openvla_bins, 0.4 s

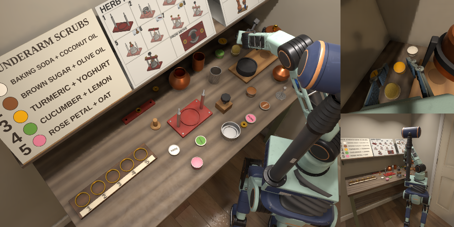R 389 -397 1532, 17 -29 94, 98 18 -12, 62. Base. Camera 1174, 0 -53 -85

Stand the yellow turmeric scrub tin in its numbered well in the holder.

128 128 129 128 128 128 115 128 128 128
